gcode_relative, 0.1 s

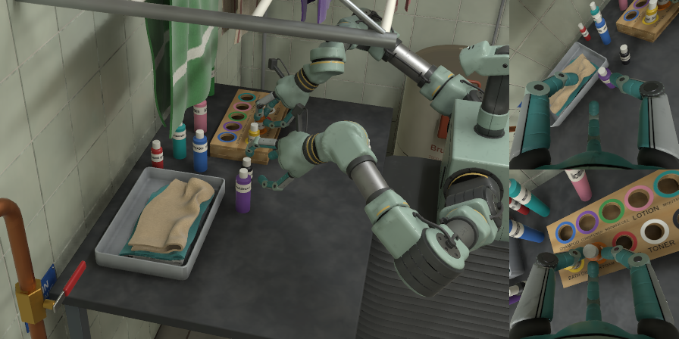R 564 -58 82, 63 -2 -78, -62 -61 -49, 19, tips 0 -20 146, 18 10 146, -10 4 143. L 492 265 170, 74 -36 -57, -43 -90 0, 54, tips 0 35 147, 30 -17 146, -30 -18 147. Base. Camera 225 1485 1027, 19 -80 -57, -97 -25 3

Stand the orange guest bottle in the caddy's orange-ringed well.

T1 G91 G1 X0.0 Y-0.1 Z-1.7 A0.0 B0.0 C0.0 S3.7
T2 G91 G1 X0.0 Y0.0 Z0.0 A0.0 B0.0 C0.0 S54.2
